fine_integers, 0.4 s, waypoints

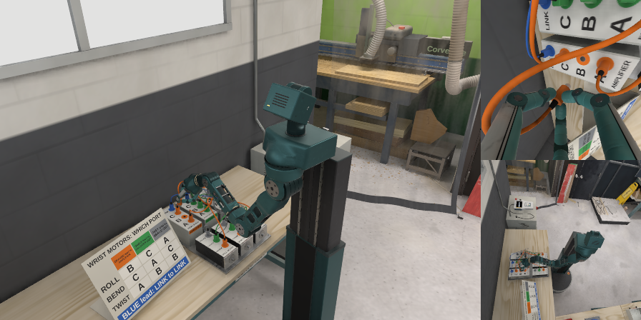R 172 -591 230, 41 -45 -79, 34 88 -33, 14, tips 0 -18 152, 9 5 148, -16 9 152. Base. Camera 852 757 1252, -54 -69 -48, -78 62 -2
17239,-59111,23024,3461,25624,-5630,1431,0,-1781,15212,901,520,14820,-1573,908,15240,0,0,0

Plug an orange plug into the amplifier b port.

16708,-59455,22224,3455,25627,-5634,24,0,-998,14847,854,551,14817,-645,392,14811,-33,0,-2
